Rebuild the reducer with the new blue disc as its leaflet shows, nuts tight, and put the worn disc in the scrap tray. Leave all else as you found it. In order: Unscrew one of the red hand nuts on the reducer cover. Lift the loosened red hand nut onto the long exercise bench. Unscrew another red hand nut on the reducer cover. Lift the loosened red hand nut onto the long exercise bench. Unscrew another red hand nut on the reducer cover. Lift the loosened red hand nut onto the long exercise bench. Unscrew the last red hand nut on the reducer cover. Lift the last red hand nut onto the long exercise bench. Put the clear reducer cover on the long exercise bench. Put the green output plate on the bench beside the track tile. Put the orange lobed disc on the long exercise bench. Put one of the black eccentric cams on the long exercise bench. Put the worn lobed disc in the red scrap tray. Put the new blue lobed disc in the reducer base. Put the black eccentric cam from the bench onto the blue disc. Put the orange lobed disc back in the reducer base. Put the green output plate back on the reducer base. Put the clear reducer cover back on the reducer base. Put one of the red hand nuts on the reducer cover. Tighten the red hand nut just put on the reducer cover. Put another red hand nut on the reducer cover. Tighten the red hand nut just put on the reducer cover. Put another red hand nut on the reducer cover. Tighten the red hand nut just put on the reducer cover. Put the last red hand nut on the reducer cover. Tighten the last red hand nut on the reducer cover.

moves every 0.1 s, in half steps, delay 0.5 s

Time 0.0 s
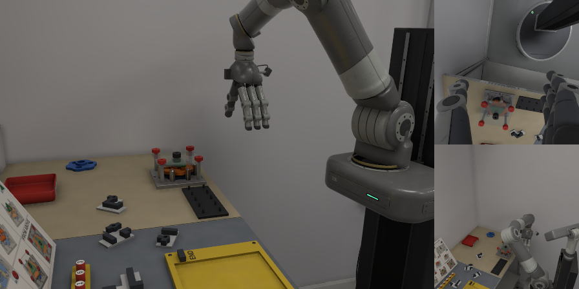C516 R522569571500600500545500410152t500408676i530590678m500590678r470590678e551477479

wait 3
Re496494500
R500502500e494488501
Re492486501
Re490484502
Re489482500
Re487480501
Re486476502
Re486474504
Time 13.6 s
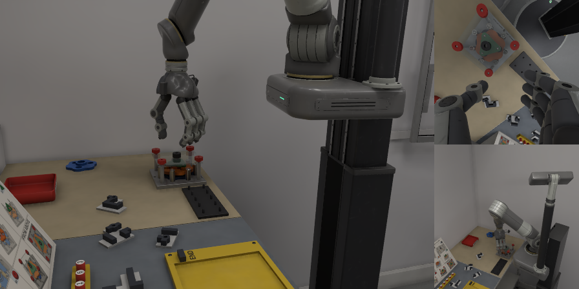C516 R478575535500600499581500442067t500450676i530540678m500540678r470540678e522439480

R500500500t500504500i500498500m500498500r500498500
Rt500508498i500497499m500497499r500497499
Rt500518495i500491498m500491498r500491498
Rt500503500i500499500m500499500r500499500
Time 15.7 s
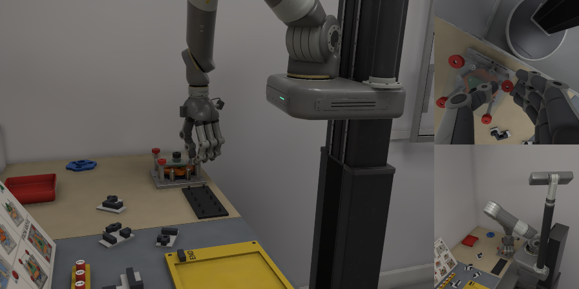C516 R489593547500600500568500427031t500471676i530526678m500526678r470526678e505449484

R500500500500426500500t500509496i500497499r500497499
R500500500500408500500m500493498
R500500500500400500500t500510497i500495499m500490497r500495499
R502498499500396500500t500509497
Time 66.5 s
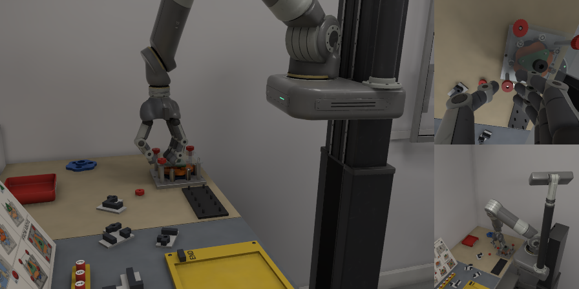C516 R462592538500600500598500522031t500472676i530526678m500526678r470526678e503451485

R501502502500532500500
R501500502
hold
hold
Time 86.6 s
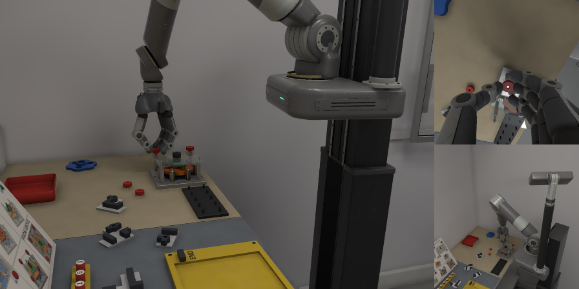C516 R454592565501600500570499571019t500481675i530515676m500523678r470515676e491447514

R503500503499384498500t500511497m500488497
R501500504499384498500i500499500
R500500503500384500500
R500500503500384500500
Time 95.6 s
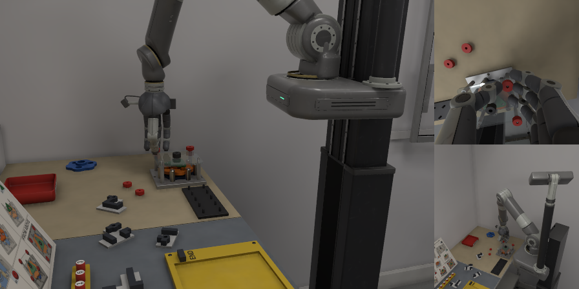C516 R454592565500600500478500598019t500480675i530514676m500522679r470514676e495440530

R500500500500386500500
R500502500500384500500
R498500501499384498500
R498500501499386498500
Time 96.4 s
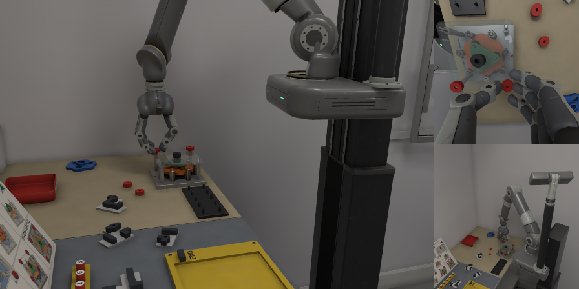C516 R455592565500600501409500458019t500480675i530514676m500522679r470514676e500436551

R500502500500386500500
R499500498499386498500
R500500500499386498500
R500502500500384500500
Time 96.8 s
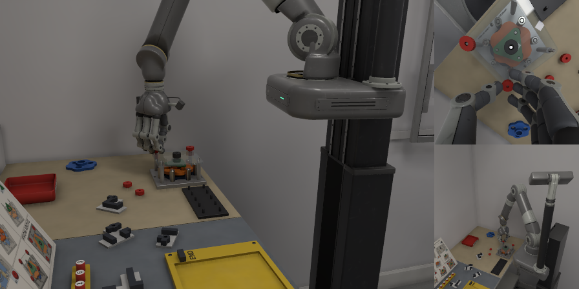C516 R454592566500600500465500406019t500480675i530514676m500522679r470514676e502437559

R502500499500388500500e511510531
R502500499500412500500
R500502500500442500500
R501500502500470500500
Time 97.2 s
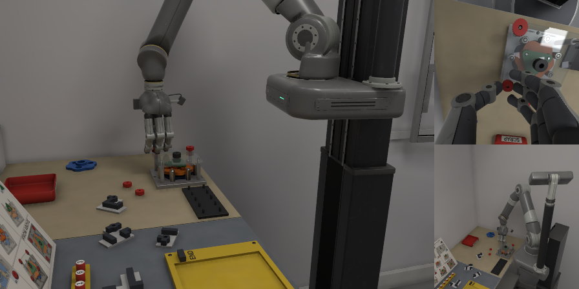C516 R454592565500600500560500420019t500480675i530514676m500523679r470513676e506439571

hold
hold
R501502502500504500500t500507498m500489497
R501502502500508500500t500503499m500496499
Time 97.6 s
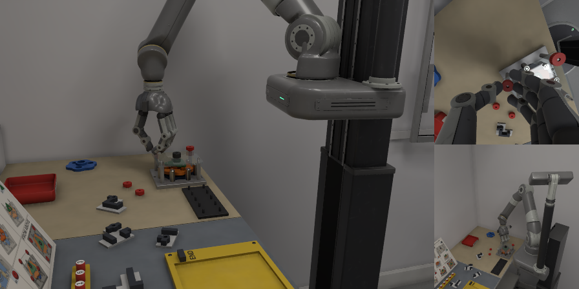C516 R454592565500600500598500482019t500480675i530514676m500523679r470513676e508441577

R501500502500516500500t500499500i500501500m500501500r500501500
R501500502500530500500t500498500i500502500m500502500r500502500
R501502502500564500500t500497500i500504500m500503500r500504500
R501502502500596500500t500496500i500505500m500504500r500505500
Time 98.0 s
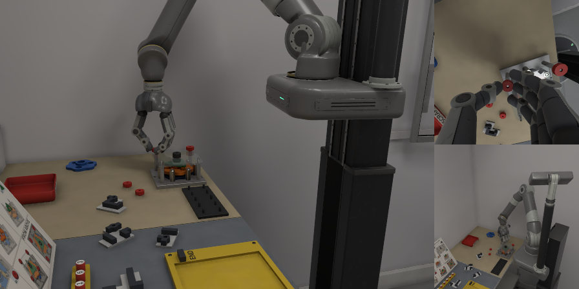C516 R454592565500600500600500491019t500480675i530514676m500523679r470513676e508441577

R501500502500610500500t500494500i500508501m500503499r500509501
R501498502500612500500t500494501i500508502m500501500r500508502
R501498502500610500500t500497501m500499500r500507502
R501500502500610500500i500504501m500499500
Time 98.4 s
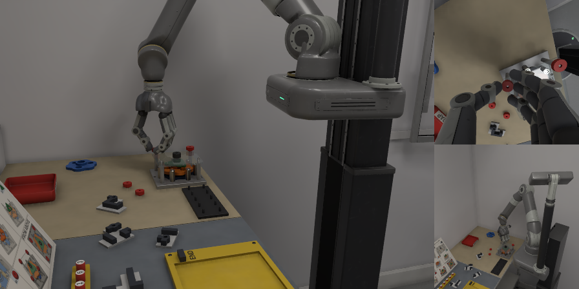C516 R454592565500600500598500479022t500479675i530514676m500524679r470514676e508441576

R500500500500610500500
R502498499500610500500
R502500499502610499500r500501500
R502500499502610499500
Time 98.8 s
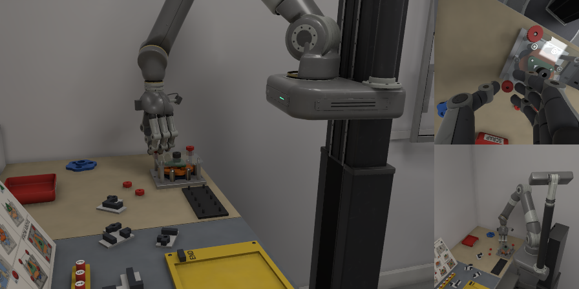C516 R454592566500600500544500410031t500473675i530523677m500527679r470523677e505438567

R502500499500610500500
R502500499500610500500
R502500499500610500500e487500451
R500500497500610500500
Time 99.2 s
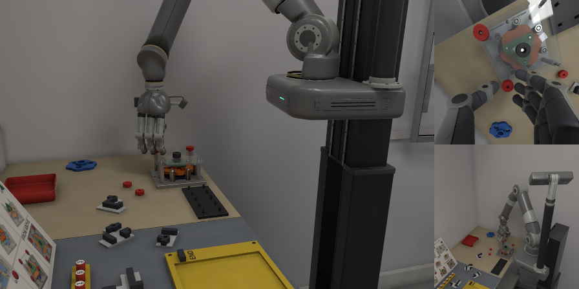C516 R454592566500600500462500408031t500472676i530525678m500526678r470525678e502437558

R500500497500610500500
R502500499500610500500
R502500499500610500500
R500500497502610499500
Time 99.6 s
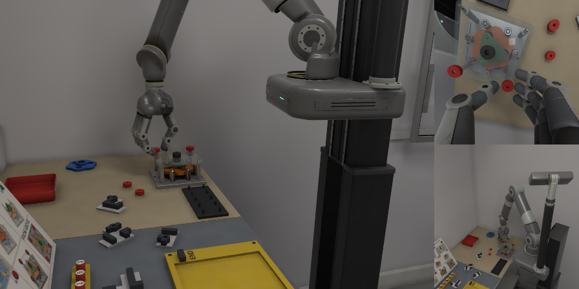C516 R455592565500600500405500468031t500472676i530526678m500526678r470526678e500437548

R497500497502610499500
R496500498500610500500
R498500501500610500500
R500500500500608500500
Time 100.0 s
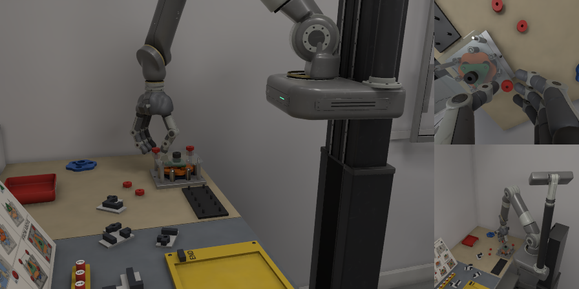C516 R455592565500600500409500541031t500472676i530526678m500526678r470526678e498437541

R499500498503610500500
R497500500502610499500
R498500501500610500500
R500500503501610502500
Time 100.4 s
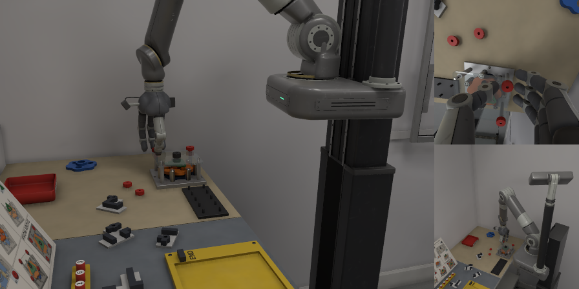C516 R454592565500600500472500596031t500472676i530526678m500526678r470526678e495440530

R498500501500610500500
R500502500500608500500
R500502503502610499500
R500500503502610499500
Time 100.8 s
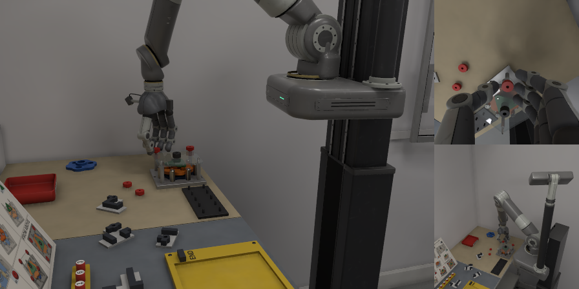C516 R454592565500600500562500579031t500472676i530526678m500526678r470526678e492446516

R501500502500610500500
R501500502500606500500
R501500502500582500500
R500502500500554500500
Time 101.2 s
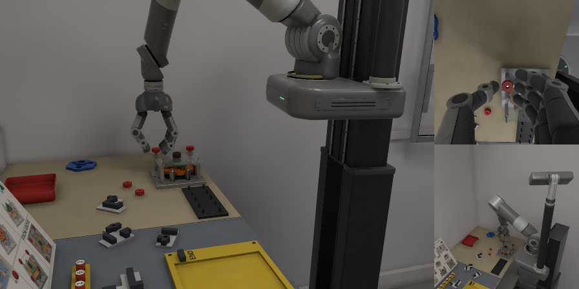C516 R454592565500600500599500516031t500472676i530526678m500526678r470526678e490452507

R501502502500526500500
R501500502500508500500
hold
hold
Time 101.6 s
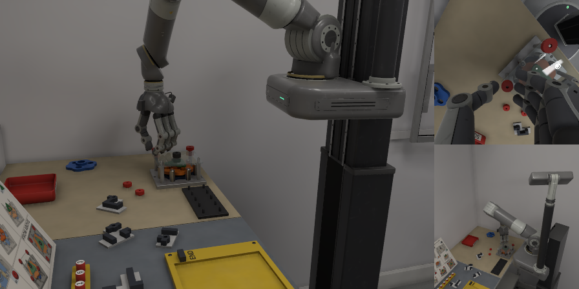C516 R454592565500600500578500437031t500472676i530526678m500526678r470526678e488461496

R500500500500496500500t500504500i500496500m500495500r500496500
R500500500500494500500t500512500i500488500m500487500r500488500
R500500500500494500500r500488500
R498500501500490500500t500501499i500501500m500499499r500501500
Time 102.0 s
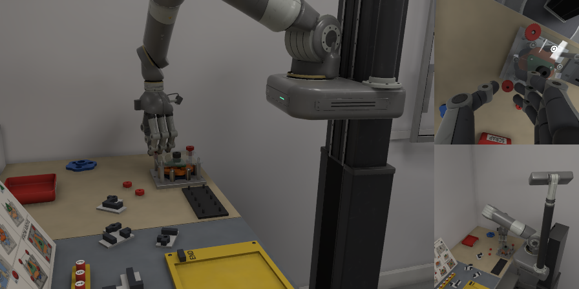C516 R454592566500600500559500419031t500472676i530526678m500526678r470526678e488465494

R498500501500472500500t500503497i500503499m500498497r500503499
R499500498500450500500t500507495i500502498m500494496r500502498
R500500500500422500500t500508496r500498498
R500498500500400500500t500510497i500495499m500490498r500495499
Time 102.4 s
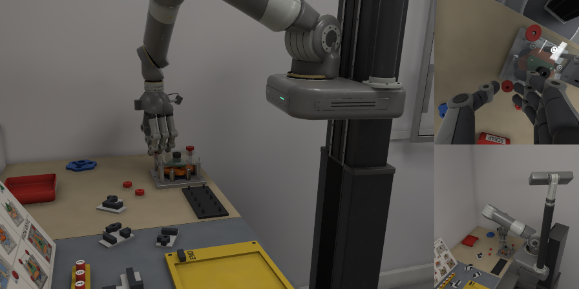C516 R454592565500600500561500421024t500476676i530522678m500523679r470522678e488464494

R502498499500388500500m500490497
R502498499500386500500i500497500
R502498499500384500500m500489497
R502500499500384500500t500510497i500499500r500499500
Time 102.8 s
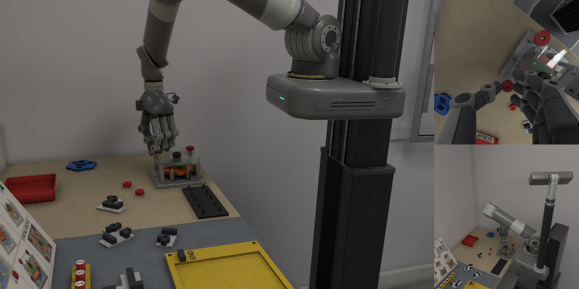C516 R454592565500600500576500435021t500479675i530519677m500523678r470520677e488462496

R503500500498384501500
R503498500498384501500i500499500r500499500
R503500500500384500500i500499500m500488497
R503500500500386500500r500499500
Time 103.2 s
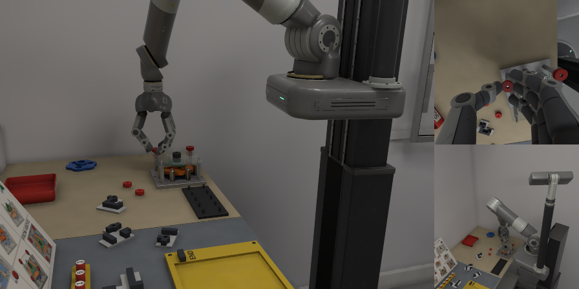C516 R454592565501600500599499512020t500480675i530515676m500523679r470515676e490453506

R503500500500386500500
R503500503500384500500
R503500503499384498500
R503500503499386498500
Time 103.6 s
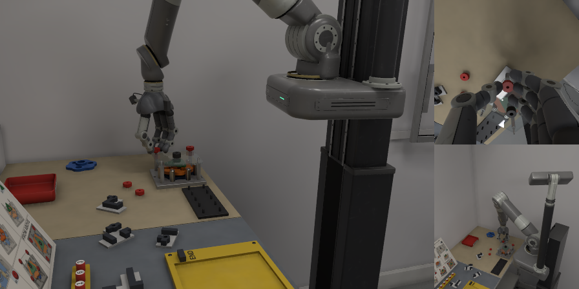C516 R454592565500600500543500590019t500480675i530514676m500523679r470514676e493443521

R500500503500386500500
R500500503500384500500
R500500503499384498500
R500500503499384498500
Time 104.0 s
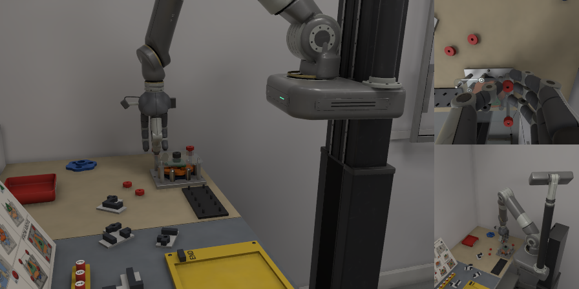C516 R454592564500600500457500590019t500480675i530514676m500523679r470514676e496439533

R500500503499384498500
R500500503500386500500
R498500501500386500500t500511497i500499500m500487496r500499500
R498500501499384498500
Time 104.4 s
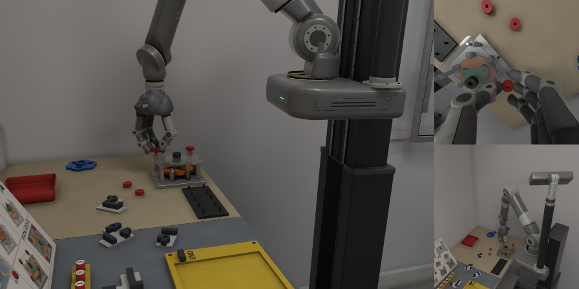C516 R455592565500600501406500534019t500480675i530514676m500523679r470513676e498437541

R498500501499384498500
R497502500500386500500
R499502498500386500500
R499500498499384498500
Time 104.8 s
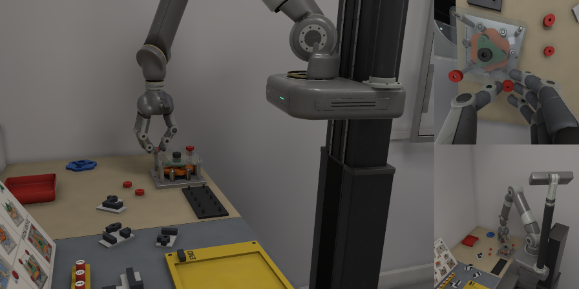C516 R455592565500600501421500439019t500480675i530514676m500523679r470513676e501436554

R499502498499384498500e510508539
R499502498500386500500
R500502497500386500500
R500502497500388500500
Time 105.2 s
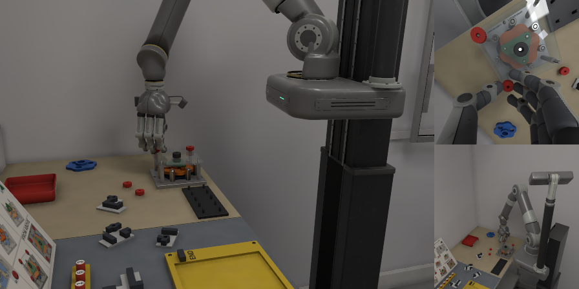C516 R454592566500600500487500401019t500481676i530513676m500523679r470513676e503437561

R502502499500412500500
R502500499500442500500
R502502499499470498500
R503502500
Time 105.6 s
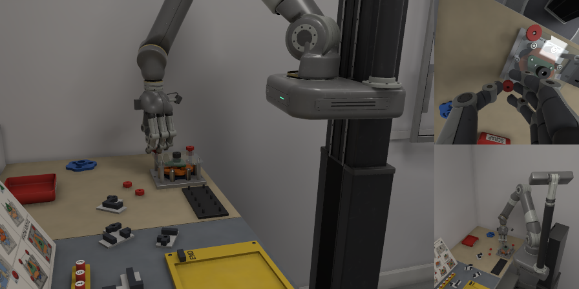C516 R454592566500600500569500427019t500481676i530513676m500523679r470513676e506439570

hold
hold
Rt500508497m500489497
R503502500500506500500t500503499m500496499
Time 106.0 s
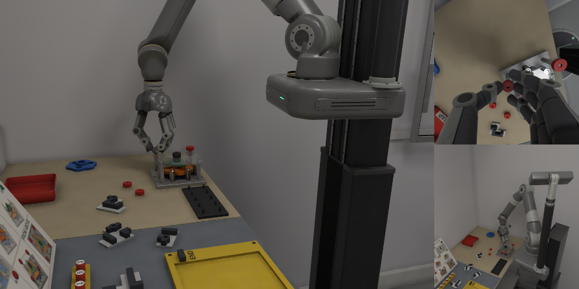C516 R453592565500600501599500489019t500481676i530513676m500523679r470513676e508441577

R503502500500516500500t500499500i500501500m500501500r500501500
R501502502500532500500t500498500i500502500m500502500r500502500
R501502502500564500500t500497500i500504500m500503500r500504500
R501500502500594500500t500496500i500505500m500504500r500505500
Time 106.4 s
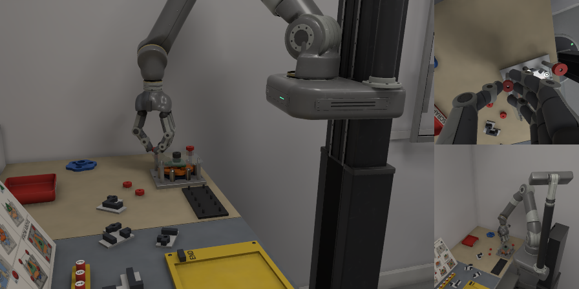C516 R453592565500600500600500491019t500481676i530513676m500523679r470513676e508441577

R503498500500608500500t500492500i500509501m500504499r500509501
R501498502500610500500t500492500i500509502m500501499r500509502
R501500502500610500500t500496500m500499499
R501500502500610500500i500504501r500504501
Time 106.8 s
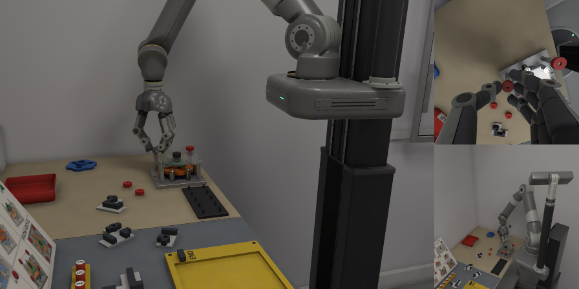C516 R454592565500600500596500472023t500479676i530514676m500525680r470514676e508441576

R502498499502610499500
R502498499502610499500r500502500
R502500499500610500500i500501500e486496454
R503502500500608500500
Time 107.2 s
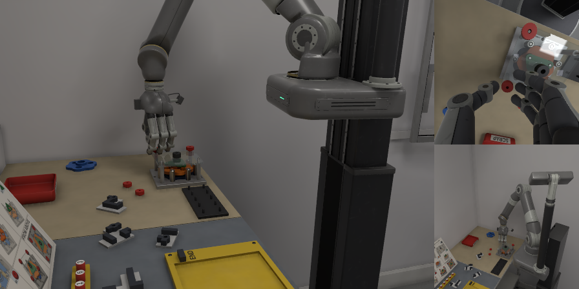C516 R454592566500600500535500406034t500471676i530524678m500528679r470523678e505438567

R502500499500608500500
R502498499500610500500
R502500499500610500500
R500500497502608499500
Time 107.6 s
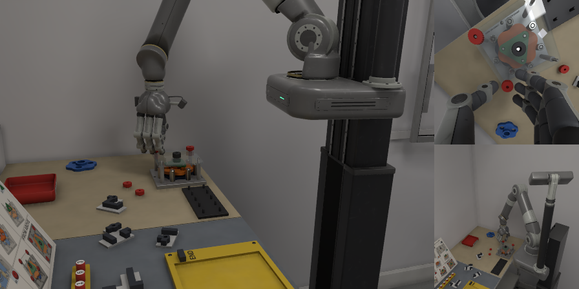C516 R454592565500600500453500412033t500471676i530525678m500527679r470526678e502437558

R500500497502608499500
R500500497500610500500
R502500499500608500500
R500500500500608500500
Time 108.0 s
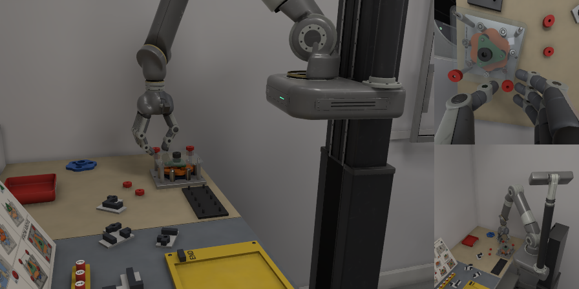C516 R455592565500600499403500477033t500471676i530526678m500527679r470526678e500436549

R499500498500610500500
R497500497500610500500
R497500500502608499500
R498500501502608499500
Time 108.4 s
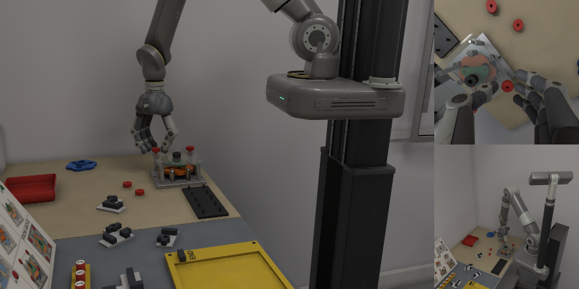C516 R455592565500600500413500549033t500471676i530526678m500527679r470526678e498437541

R497500500501608502500
R499502498501608502500
R498500501500610500500
R498500501500610500500
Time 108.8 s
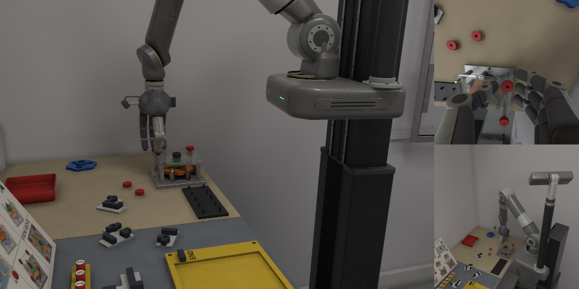C516 R454592565501600500489501599033t500471676i530526678m500527679r470526678e494440528

R498500501502608499500
R500500503502608499500
R498500501500610500500
R500502503500610500500
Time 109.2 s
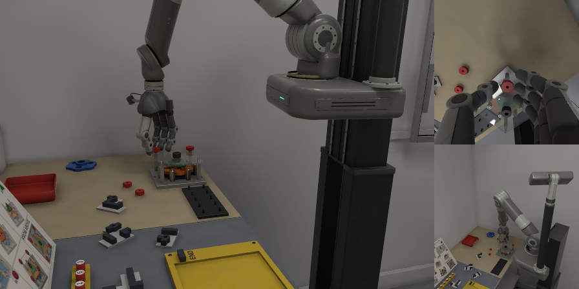C516 R454592565500600500567500574033t500471676i530526678m500527679r470526678e492445517

R501502502500610500500
R501500502500604500500
R501500502500582500500
R500500500500554500500
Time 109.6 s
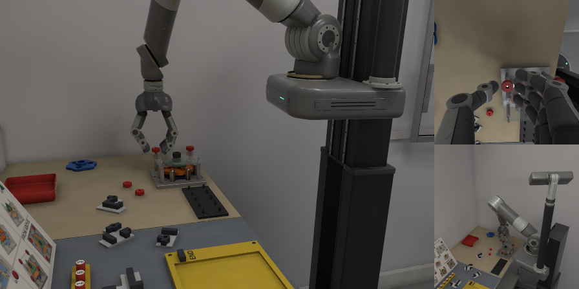C516 R454592565500600500599500510033t500471676i530526678m500527679r470526678e490451508

R501500502502526499500
hold
R500500500500500500500
hold
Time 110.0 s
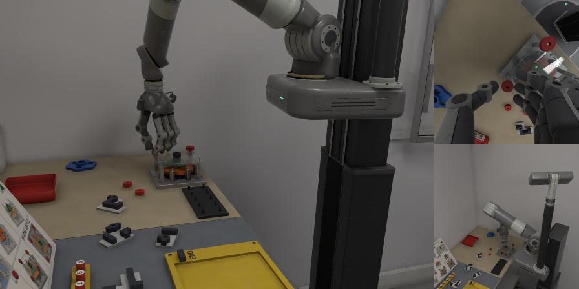C516 R454592565500600500572500431033t500471676i530526678m500527679r470526678e488462496

Rt500505499i500496500m500495499r500496500
R500500500500498500500t500513499i500488500m500487499r500488500
R500500500500496500500t500513500m500487500r500488500
R500500500500494500500t500501500i500501500m500500499r500501500
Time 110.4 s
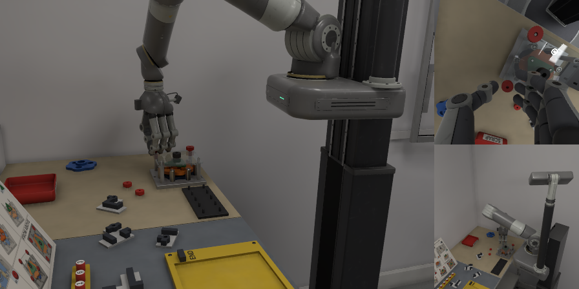C516 R454592565500600500563500423033t500471676i530526678m500527679r470526678e488464494

R498500501500488500500t500501498i500504499m500499498r500504499
R500502500500470500500t500506496i500502499m500496497r500502499
R500502500500450500500t500508496i500498499m500494498r500498499
R500500500500424500500t500509497i500495499m500491498r500495499
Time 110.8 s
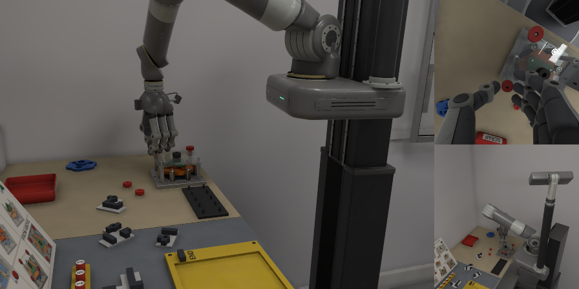C516 R454592565500600500564500424020t500478676i530517678m500522679r470518678e488463494

R502498499500402500500
R502498499500390500500
R502500499500386500500t500509497i500498499m500491497r500498499
R502500499500386500500
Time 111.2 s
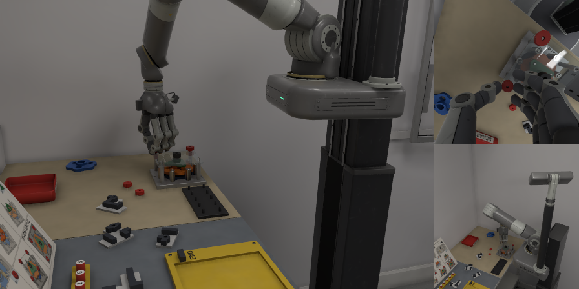C516 R454592565500600500576500435021t500479675i530520677m500523678r470520677e488462496

R502498499498386501500m500490498
R503498500498384501500i500499500
R503500500500384500500
R503500500500386500500
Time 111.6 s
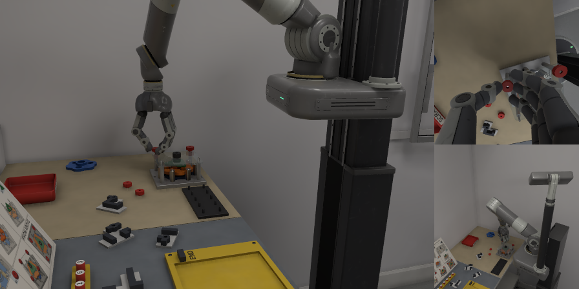C516 R454592565500600500600500506020t500480675i530516677m500523678r470516677e489454504

R503500500500386500500
R501500502500386500500
R501500502499386498500
R501500502499386498500
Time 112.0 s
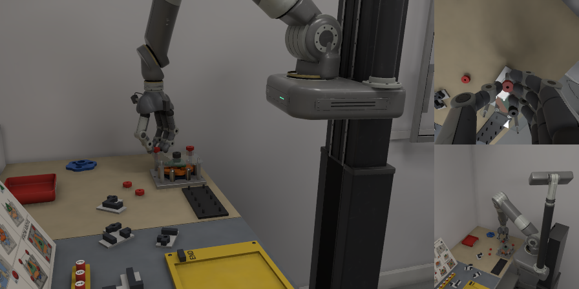C516 R454592565500600500549500587020t500480675i530515676m500522679r470515676e493444519

R501500502499386498500
R501500502498386501500
R500500503498386501500
R500500503499386498500
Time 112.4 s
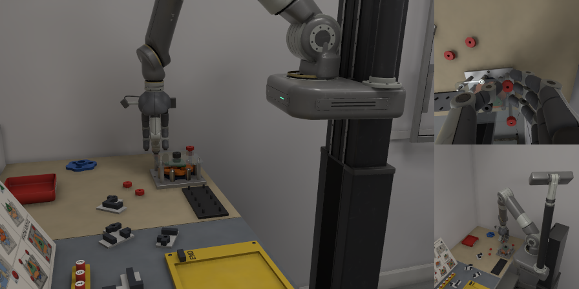C516 R454592565500600501464500593020t500480675i530514676m500523679r470515676e495439530

R500500503499386498500
R500500503500386500500
R498500501500386500500
R500502500500386500500m500489496r500499500
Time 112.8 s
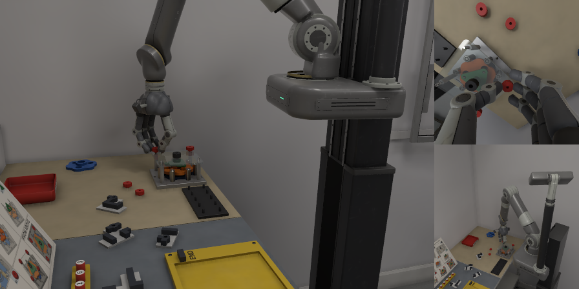C516 R455592565500600500409499542020t500480675i530514676m500523679r470515676e498437539

R498502501500386500500
R498500501499386498500
R500500500499386498500e510506536
R497502500500386500500
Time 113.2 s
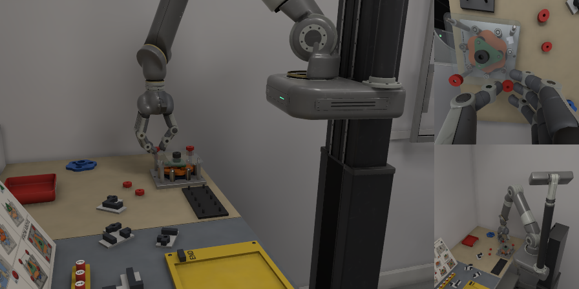C516 R455592565500600500416500447019t500481675i530514676m500523679r470515676e501436552

R499502498500386500500
R499500498500386500500
R499500498500386500500
R499500498500386500500
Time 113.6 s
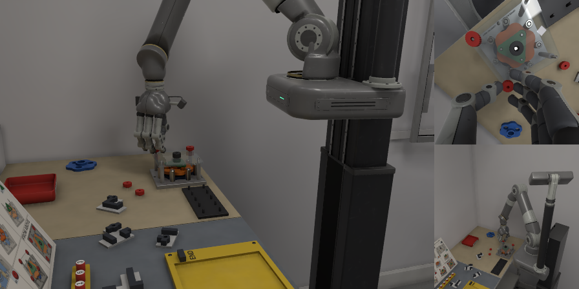C516 R454592566500600500477500403019t500481675i530514676m500523679r470514676e503437560

R499500498500388500500
R500500500500412500500
R500500500500442500500
R502492499500470500500
